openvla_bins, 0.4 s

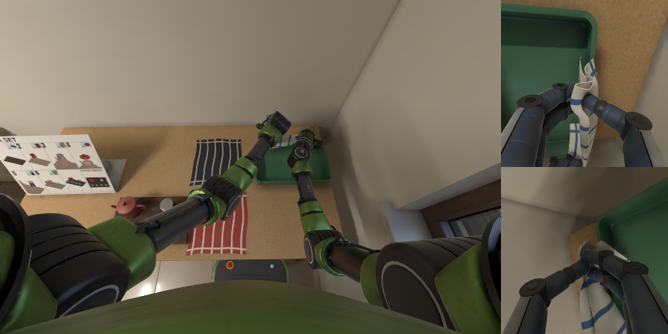R 298 -143 951, 46 -17 87, -9 97 24, 0, tips 0 -2 140, 12 6 145, -12 9 144. L 118 -143 950, 7 35 93, 2 -94 35, 0, tips 0 4 140, 12 -9 144, -12 -7 144. Base. Camera 1655, 0 -48 -88

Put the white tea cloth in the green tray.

146 127 133 128 128 128 0 128 128 128 128 128 128 128 128 128 145 127 133 128 128 128 0 128 128 128 128 128 128 128 128 128 128 128 128
